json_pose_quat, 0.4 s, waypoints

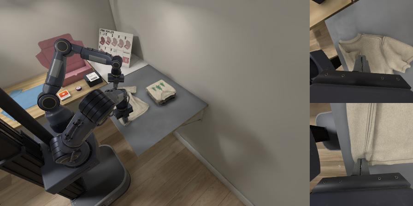R 383 -123 818, -9 0 -100, 100 0 -9, 3. L 470 161 867, -27 14 -95, 88 -36 -30, 3. Base. Camera 225 -729 1582, 38 57 -73, 79 -61 -7
{"right": {"position": [0.383, -0.123, 0.818], "rotation": [0.031, -0.707, -0.705, 0.033], "gripper": 0.003}, "left": {"position": [0.470, 0.161, 0.867], "rotation": [0.135, -0.820, -0.552, 0.073], "gripper": 0.003}, "base": [0.000, 0.000, 0.000]}

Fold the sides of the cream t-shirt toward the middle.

{"right": {"position": [0.382, -0.123, 0.817], "gripper": 0.006}, "left": {"position": [0.426, 0.161, 0.904], "rotation": [0.077, -0.779, -0.621, 0.036], "gripper": 0.005}}
